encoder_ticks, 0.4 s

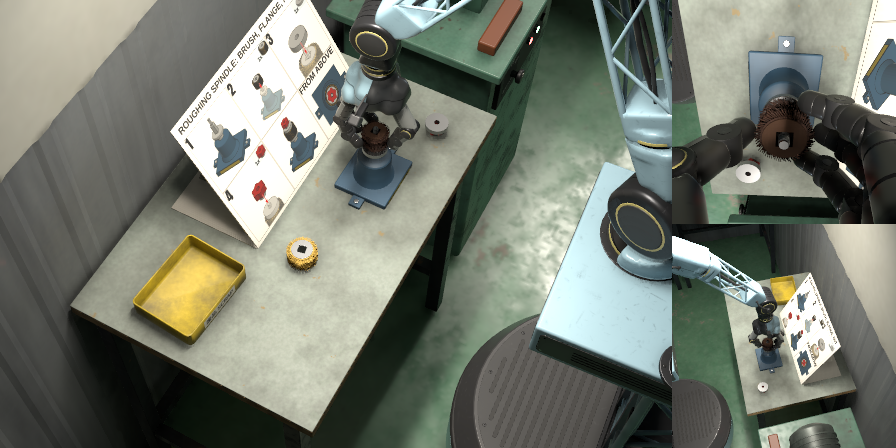R joints 22 21 19 124 -11 37 8, 572 -52 143, 0 0 -100, 100 -5 0, 52, tips 0 -38 176, 30 21 178, 0 38 178, -30 21 178. Torso joints 471. Camera 135 1018 1656, 23 -48 -85, -90 -43 0
2297,2283,2260,3461,1922,2465,2136,52,0,-38,176,30,21,178,0,38,178,-30,21,178,471

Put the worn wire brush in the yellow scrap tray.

2302,2266,2266,3454,1933,2488,2126,38,0,-18,171,30,11,175,0,26,176,-30,10,175,471
